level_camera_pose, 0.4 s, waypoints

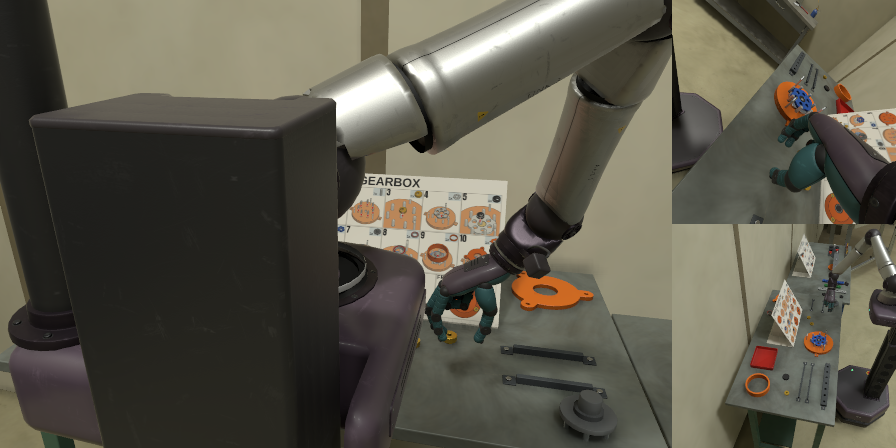R 191 469 718, -1 100 0, -97 -1 25, 41, tips 15 19 125, 23 75 126, 7 75 125, -10 41 66, -21 39 60. Base. Camera 586, -1 36 93, 100 1 0
R548617430499600500403499525041t500500500i500500500m500500500r500500500l500500500 B500500500

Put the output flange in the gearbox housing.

R587620412500600500403500524041t500499500
